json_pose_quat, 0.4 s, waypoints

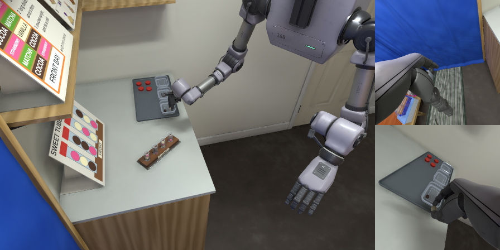R 313 -479 93, 12 -2 -99, -53 -85 -4, 3, tips 14 34 124, 22 59 126, 5 44 67, -12 41 59, -27 39 54. L 457 313 314, 0 0 -100, -100 0 0, 96, tips 15 12 123, 26 -105 124, 5 -106 125, -16 -106 122, -40 -102 103. Base. Camera 1023 394 1040, -50 -52 -70, -72 69 0
{"right": {"position": [0.313, -0.479, 0.093], "rotation": [0.006, -0.959, 0.276, -0.061], "gripper": 0.003, "thumb": [0.014, 0.034, 0.124], "index": [0.022, 0.059, 0.126], "middle": [0.005, 0.044, 0.067], "ring": [-0.012, 0.041, 0.059], "little": [-0.027, 0.039, 0.054]}, "left": {"position": [0.457, 0.313, 0.314], "rotation": [0.001, -0.707, 0.707, 0.001], "gripper": 0.096, "thumb": [0.015, 0.012, 0.123], "index": [0.026, -0.105, 0.124], "middle": [0.005, -0.106, 0.125], "ring": [-0.016, -0.106, 0.122], "little": [-0.040, -0.102, 0.103]}, "base": [0.000, 0.000, 0.000]}

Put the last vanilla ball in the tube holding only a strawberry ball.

{"right": {"position": [0.384, -0.402, 0.106], "rotation": [0.001, -0.974, 0.226, -0.024], "gripper": 0.000, "thumb": [0.016, 0.038, 0.123], "index": [0.022, 0.055, 0.124], "middle": [0.005, 0.044, 0.068], "ring": [-0.012, 0.041, 0.060], "little": [-0.027, 0.038, 0.055]}, "left": {"rotation": [0.000, -0.707, 0.707, 0.000]}}
